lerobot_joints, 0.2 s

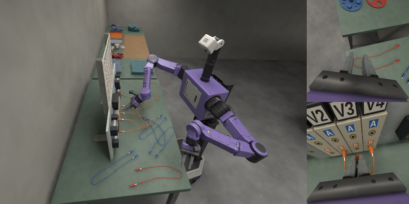R joints 105 40 59 113 18 79 80, 594 -168 82, 73 -15 -67, -20 -98 0, 10. L joints 136 102 54 137 -77 -128 -48, 395 448 164, 30 44 -85, 82 -57 0, 28. Torso joints 742. Base. Camera 771 781 954, -31 -71 -64, -94 33 8
{"right_j1.pos": 105.3, "right_j2.pos": 39.9, "right_j3.pos": 58.8, "right_j4.pos": 112.6, "right_j5.pos": 18.1, "right_j6.pos": 79.4, "right_j7.pos": 80.0, "right_grip.pos": 11, "left_j1.pos": 135.9, "left_j2.pos": 102.2, "left_j3.pos": 53.7, "left_j4.pos": 137.1, "left_j5.pos": -76.5, "left_j6.pos": -128.2, "left_j7.pos": -48.2, "left_grip.pos": 30, "t1.pos": 742.3, "forward.pos": 0.0, "left.pos": 0.0, "turn_left.pos": 0.0}

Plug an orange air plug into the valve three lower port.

{"right_j1.pos": 105.2, "right_j2.pos": 40.0, "right_j3.pos": 58.9, "right_j4.pos": 112.1, "right_j5.pos": 18.4, "right_j6.pos": 79.0, "right_j7.pos": 79.7, "right_grip.pos": 0, "left_j1.pos": 135.9, "left_j2.pos": 102.1, "left_j3.pos": 53.7, "left_j4.pos": 137.2, "left_j5.pos": -76.4, "left_j6.pos": -128.2, "left_j7.pos": -48.1, "left_grip.pos": 30, "t1.pos": 742.3, "forward.pos": 0.0, "left.pos": 0.0, "turn_left.pos": 0.0}
